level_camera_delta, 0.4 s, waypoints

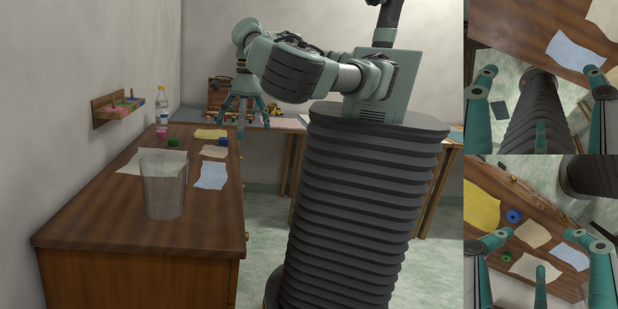R 56 223 1140, -11 99 1, 8 2 -100, 88, tips 0 -57 147, 43 25 147, -43 25 147. L 45 209 790, 0 100 0, -81 0 58, 142, tips 0 82 147, 71 -41 147, -71 -41 147. Base. Camera 565, 3 35 94, 100 -7 0

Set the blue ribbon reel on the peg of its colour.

R459593574506467509488t500509500i497498500m503498500 L500500500
